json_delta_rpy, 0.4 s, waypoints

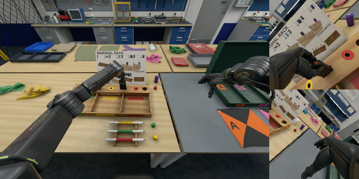R 491 -358 262, 0 0 -100, 100 0 0, 81, tips 13 -10 103, 18 89 104, 3 90 105, -11 90 102, -24 88 86. L 705 89 130, 0 1 -100, -100 3 0, 14, tips 11 -24 104, 20 -50 105, 4 -51 105, -8 -36 47, -18 -35 42. Base. Head 0 45. Camera 136 -2 615, 70 0 -71, 0 -100 0

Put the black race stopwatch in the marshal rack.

{"right": {"position": {"x": -0.4, "y": 0.7, "z": 0.6}, "rotation": {"roll": -0.1, "pitch": 0.2, "yaw": -0.1}}, "left": {"position": {"x": 0.0, "y": 0.0, "z": -10.0}, "rotation": {"roll": 0.2, "pitch": 0.0, "yaw": -0.2}, "grip": 0.01, "thumb": {"thumb_x": 2.9, "thumb_y": -23.1, "thumb_z": -8.1}, "index": {"index_x": -1.5, "index_y": 10.4, "index_z": -3.6}, "middle": {"middle_x": 0.0, "middle_y": 11.8, "middle_z": -5.8}, "ring": {"ring_x": -0.1, "ring_y": 1.2, "ring_z": 1.3}, "little": {"little_x": 0.4, "little_y": 0.4, "little_z": 0.3}}, "base": {"forward": 0.2, "left": -0.1, "turn_left": 0.0}}
